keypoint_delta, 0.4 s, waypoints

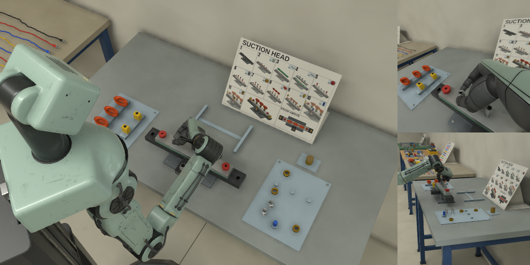R -122 1197 845, -61 77 19, 29 0 96, 6, tips 21 38 148, 21 73 150, 8 54 76, -13 52 68. Base. Camera 1326, -3 81 59, 100 4 0

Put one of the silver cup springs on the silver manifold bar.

R499510500504502506501502495t501507498i501493498m500500500r500500500 B500500500
